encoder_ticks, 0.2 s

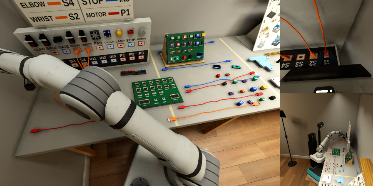R joints -86 48 54 -36 58 68, 228 763 70, 53 33 -79, -52 85 0, 15. Torso joints 278. Base. Head 21 56. Camera -10 176 498, 52 20 -83, 36 -93 0
1072,2594,2667,1639,2713,2825,15,278,0,0,2048,2286,2684

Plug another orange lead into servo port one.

1073,2603,2654,1640,2719,2826,0,278,0,0,2048,2285,2684
